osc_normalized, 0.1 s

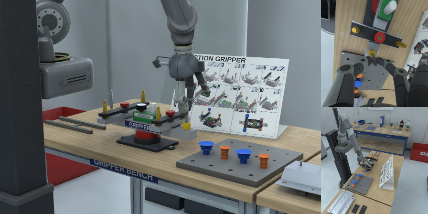R 471 -185 158, 15 4 -99, 97 20 16, 9, tips 0 -18 177, 30 125 157, 0 15 178, -30 121 161. Base. Camera -924 -1084 555, 79 57 -24, 58 -81 -1

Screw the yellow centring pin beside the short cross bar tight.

[0.000, 0.000, 0.000, 0.000, 0.000, 0.000, 1.00, 0.000, 0.029, 0.001, 0.000, 0.000, 0.000, 0.000, 0.008, -0.006, 0.000, 0.000, 0.000, 0.000, 0.000, 0.000]
